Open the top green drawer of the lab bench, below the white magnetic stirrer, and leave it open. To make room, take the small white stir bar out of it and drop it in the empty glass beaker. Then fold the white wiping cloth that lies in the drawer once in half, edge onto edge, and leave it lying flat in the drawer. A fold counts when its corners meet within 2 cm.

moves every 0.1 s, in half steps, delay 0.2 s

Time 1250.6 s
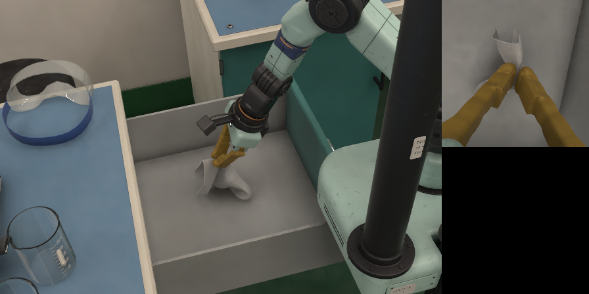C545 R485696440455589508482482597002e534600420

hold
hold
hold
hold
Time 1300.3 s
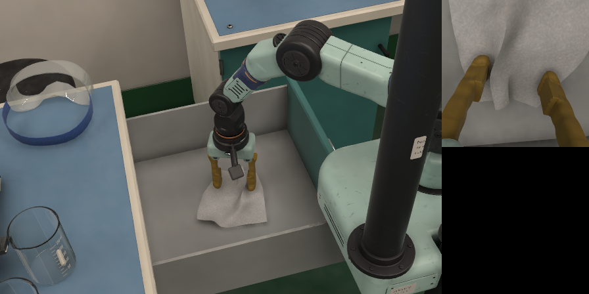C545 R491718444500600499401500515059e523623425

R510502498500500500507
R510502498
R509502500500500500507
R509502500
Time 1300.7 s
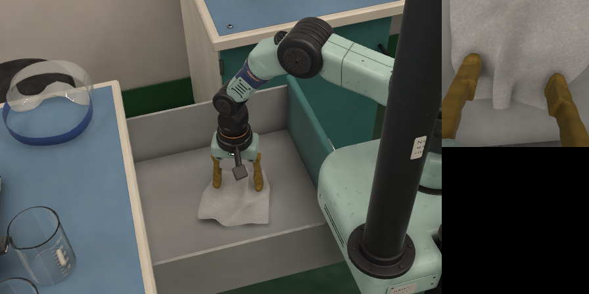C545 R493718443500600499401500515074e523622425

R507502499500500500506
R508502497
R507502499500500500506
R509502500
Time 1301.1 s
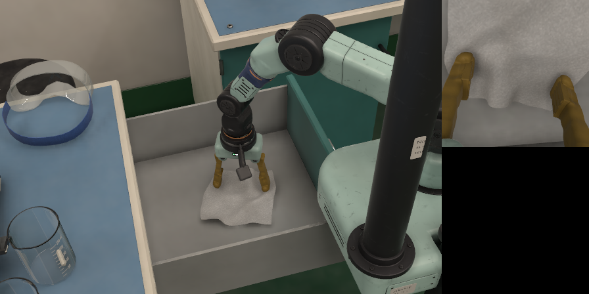C545 R494719443500600499401500515086e524621426

R507502499500500500506
R507502499
R505500498
hold
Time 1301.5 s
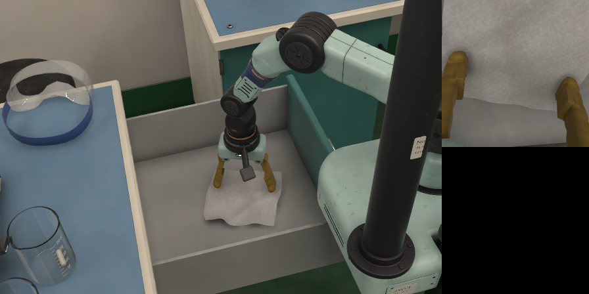C545 R496719443500600499401500515098e524621426

hold
hold
R501494498
R501486498
R501484498500502500500
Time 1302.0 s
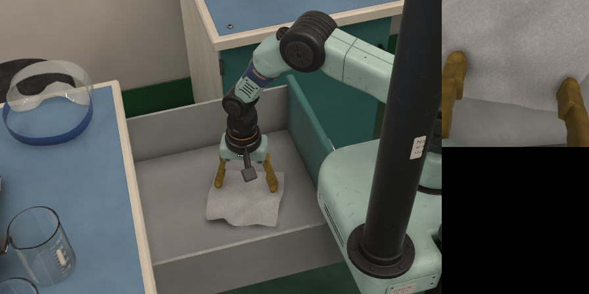C545 R497719442500600499401500515098e524620426

R499484497500506500500
R499486497498512499500
R497488496498518499496
R497488496500522500500
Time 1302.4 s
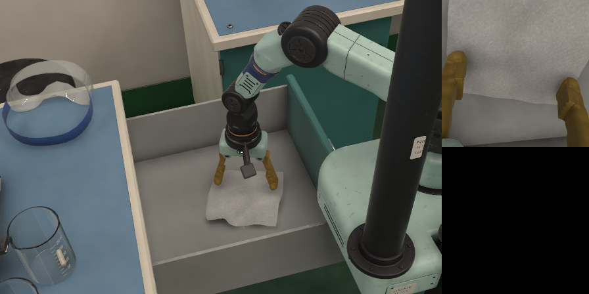C545 R497716442500600499402500518098e525618425

R500488496500526500494
R500486496500526500504
R498486495500526500490
R498488495500526500500
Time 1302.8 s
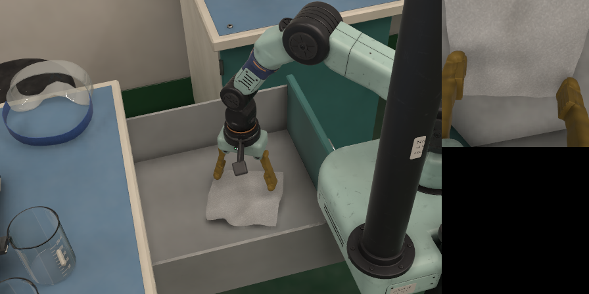C545 R496713441500600499406500534094e525616424

R499492497500528500500
R500494496500528500500
R500496496500528500500
R500498496500530500500
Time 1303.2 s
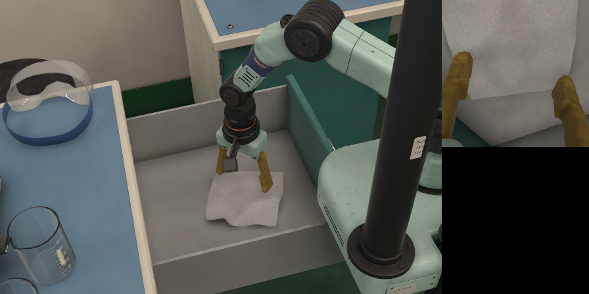C545 R496711440500600499415500552088e526614423

R503498495500530500496
R503498495500530500500
R503496495498530499494
R502498496498530499504
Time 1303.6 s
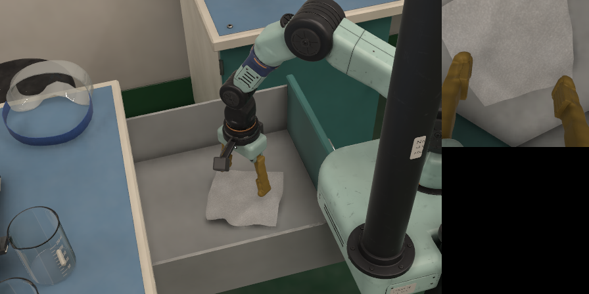C545 R496710439499600499428500569088e526613423

R502498496500530500505
R500498496500530500500
R501498494500530500506
R501498494500530500500
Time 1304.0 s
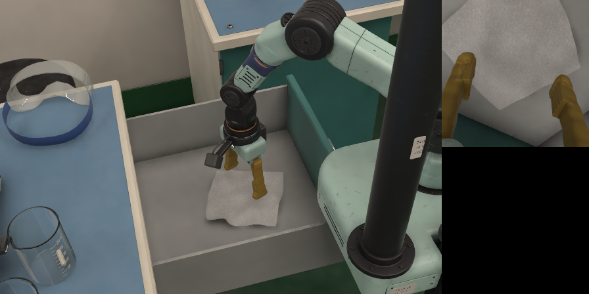C545 R497710438499600499445500583082e526612422

R503498495500530500504
R500498496500530500500
R498500495500530500490
R498500495500530500497
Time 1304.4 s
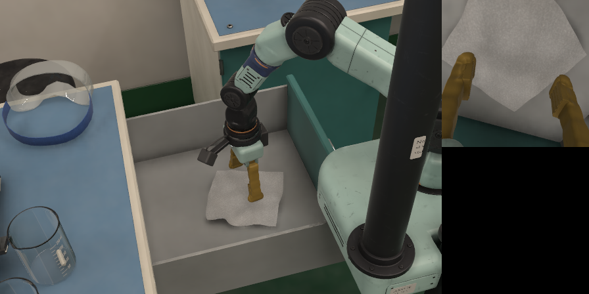C545 R497709437499600499464501593082e526611422

R501498494500530500500
R502498496500530500500
R500498496500530500500
R500500496500532500496
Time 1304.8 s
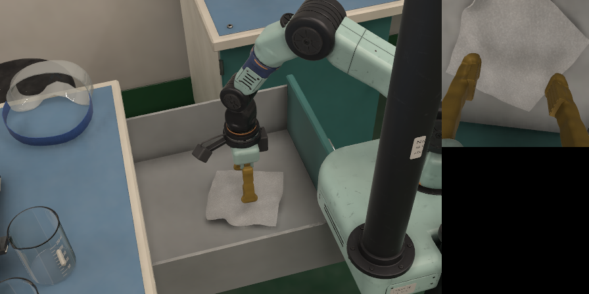C545 R497709436499600500486500599072e526611421

R500500496500530500500
R502500496500518500500
R501500498500506500506
hold
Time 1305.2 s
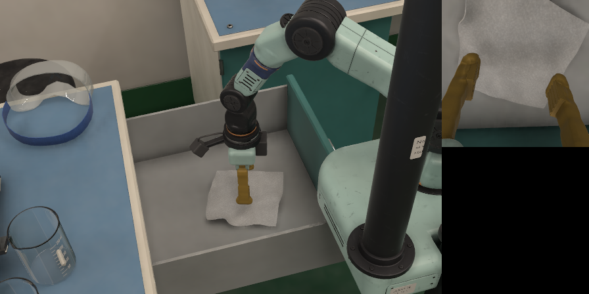C545 R497709435499600500507500600071e525611420

hold
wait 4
R490502498498500499492
R478506494497500501484
R471508495
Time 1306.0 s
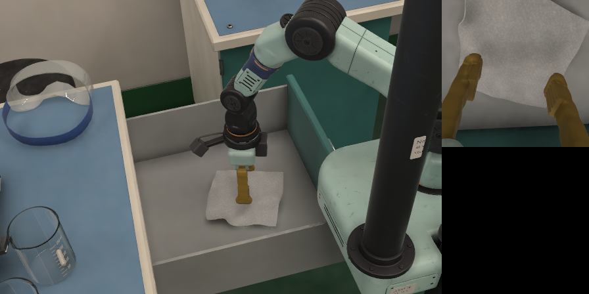C545 R497709435499600500508500600070e525611420

R471506495500498500476
R470506497
R470508497497500501473
R475508497
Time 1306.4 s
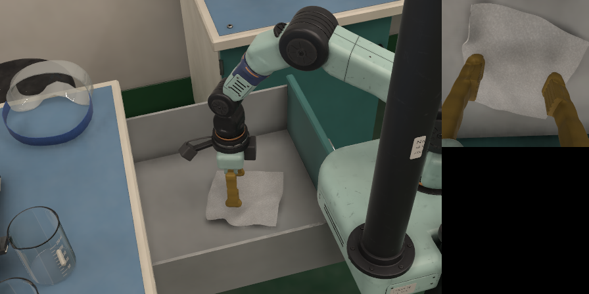C545 R491710434499600499508501600056e523614419

R479508497
R484512497
R489514499
R496516500
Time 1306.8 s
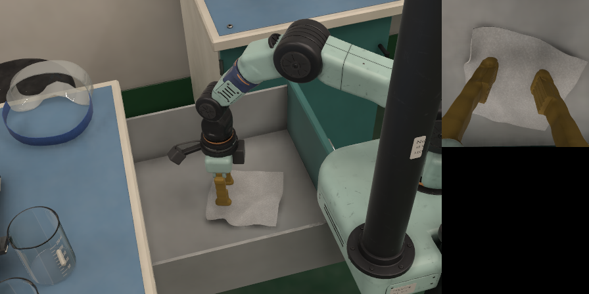C545 R486712433499600498508502600039e521619419

R498516499
hold
hold
R500500500
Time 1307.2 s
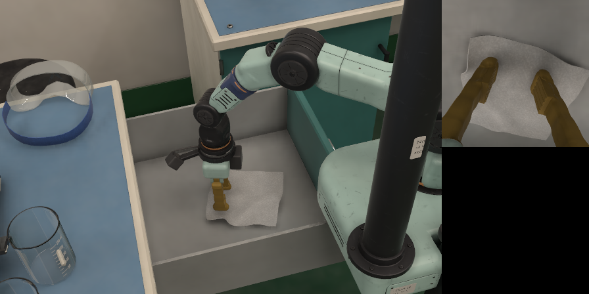C545 R485716433499600498508502600039e520623419

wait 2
R500502500
R500506500
R501506498502500501500
R501506498
R503504499
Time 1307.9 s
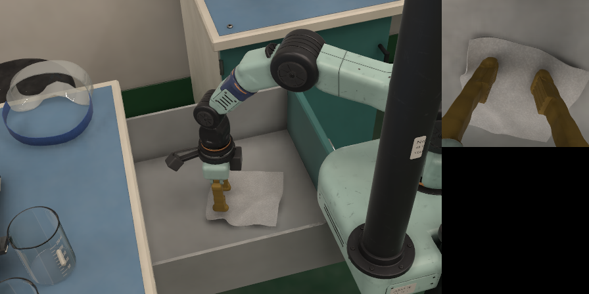C545 R485716433499600498508502600039e520624419

R502504501
R502502501
R500502500
R500502500
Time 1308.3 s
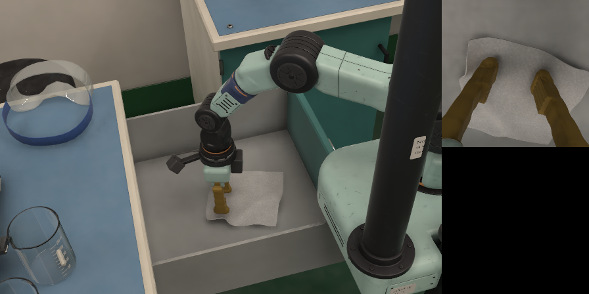C545 R485717433499600498508502600039e520624419

R500504500
hold
R500504500
hold
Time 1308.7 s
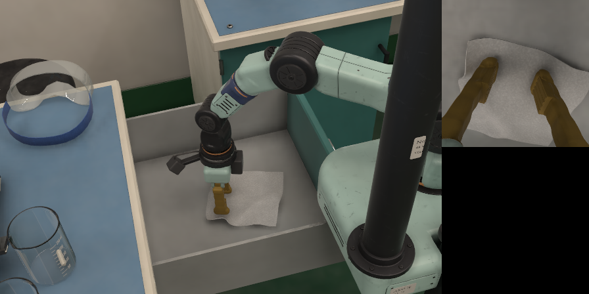C545 R485718433499600498508502600039e519624419

R500500500
hold
hold
hold
hold
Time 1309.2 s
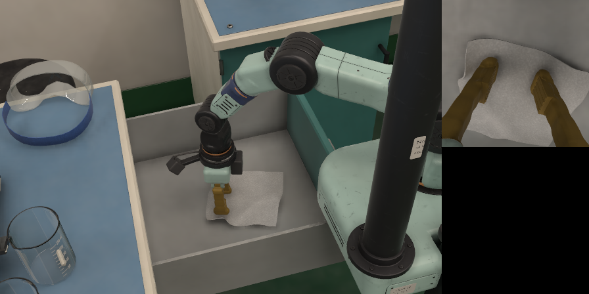C545 R485718433499600499508502600039e519624419

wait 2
R501502503
R503502504
hold
R502502501498500499507
R499502497
R499504493500500500514
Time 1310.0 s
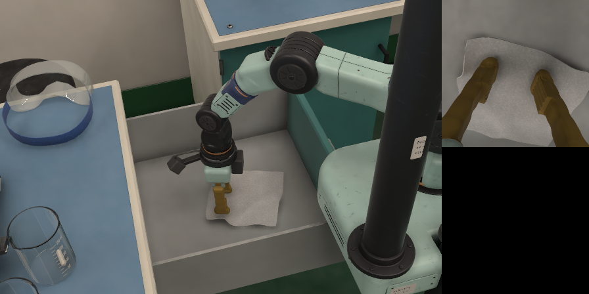C545 R485718433498600499508501600039e520624419

R500504491
R500504491500500500518
R500504491
R502502492498500499507
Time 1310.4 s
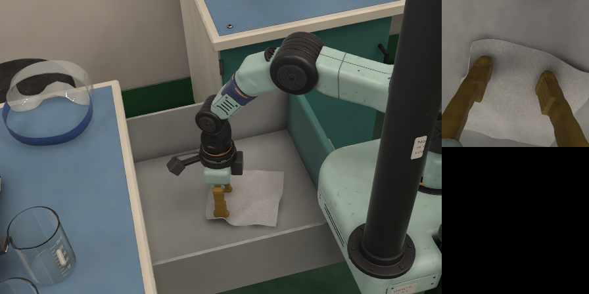C545 R485718432498600499508501600052e519624418

R500502491
R500504491498500499507
R500504491
R500502491
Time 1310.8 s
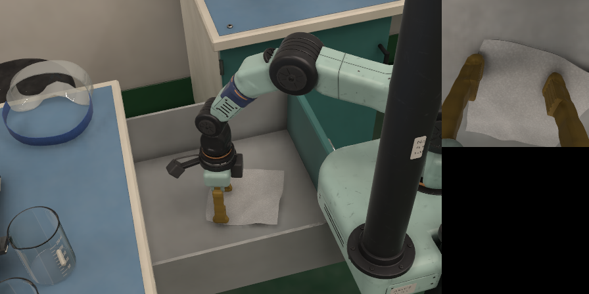C545 R485718430499600499508501600067e519624418

R501502494
hold
hold
hold
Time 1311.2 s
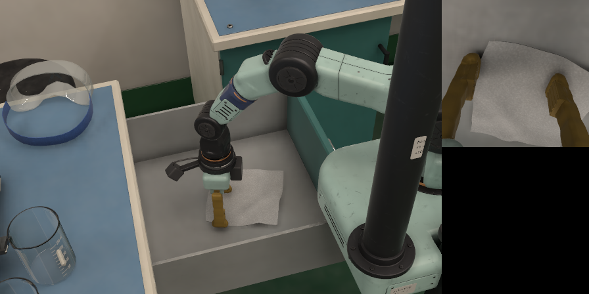C545 R485718429499600499508501600073e519624417

R501504498500500500500
hold
hold
hold
R500492500
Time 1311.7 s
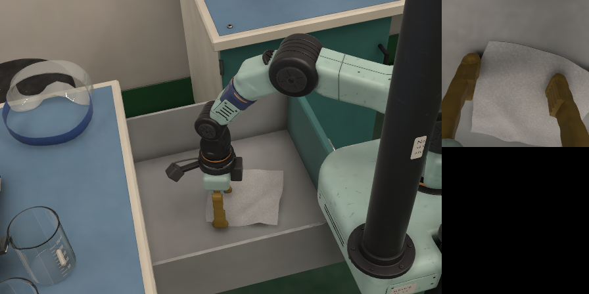C545 R485718429499600499508501600073e519624416

R502484501498500499493
R509482504498500499495
R516486508500500500490
R520488509
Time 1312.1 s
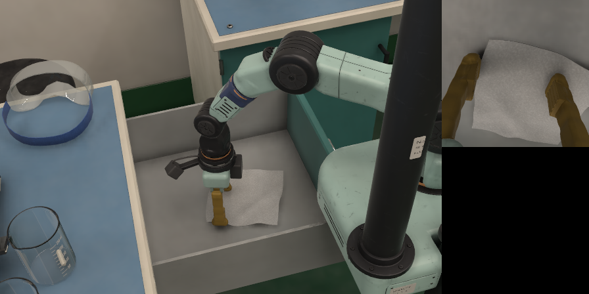C545 R485716429499600499508501600073e519622416

R519488511500500500488
R519488511
R522492510500500500493
R522496510
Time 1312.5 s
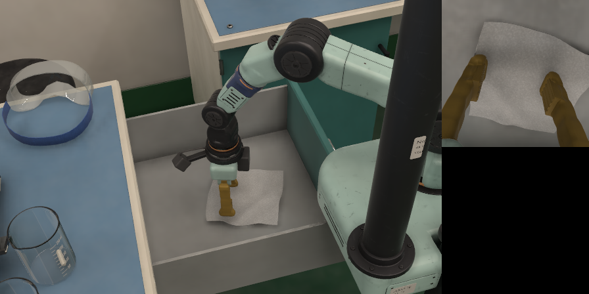C545 R489714431499600499508501600058e521618418

R519500511501500498496
R518502513
R520504514500500500495
R522504515
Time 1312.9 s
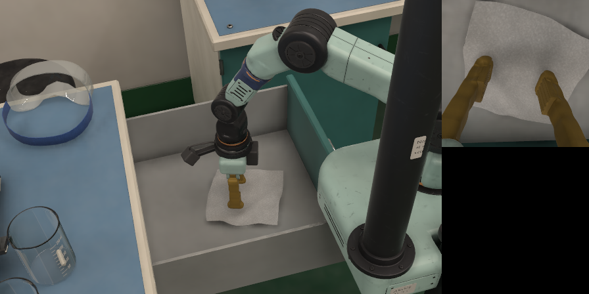C545 R493713433499600499508501600049e523615419

R521504512
R514502507
hold
hold
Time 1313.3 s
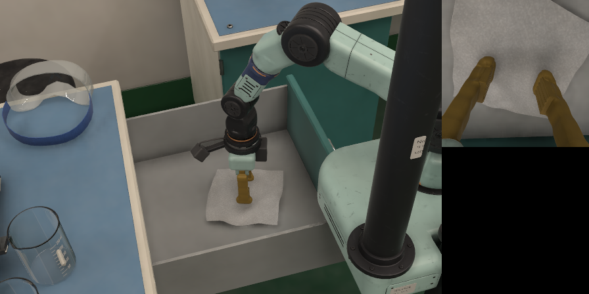C545 R497714436498600499508502600044e524614422

hold
R496506498501502498500
R495510497
R495514497
R496512500502500501500
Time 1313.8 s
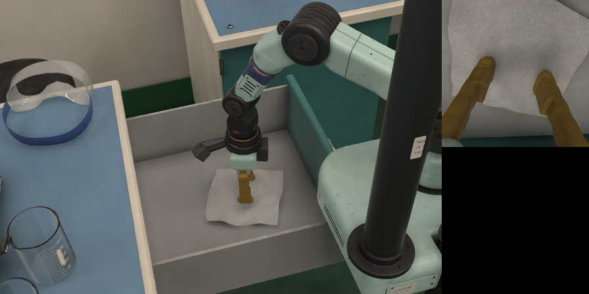C545 R497714436499600499508501600044e524615422

R497508501
hold
hold
hold
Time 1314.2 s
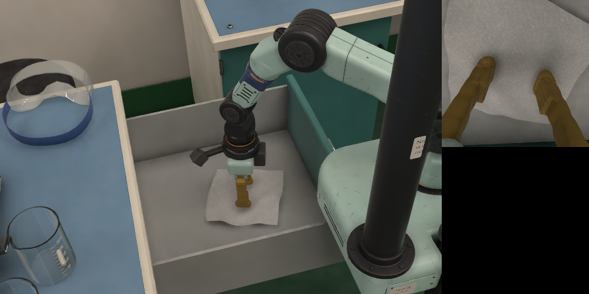C545 R496717436499600500509500600044e523617422

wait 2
R502502501
R502504501
R502504501
R500504500
hold
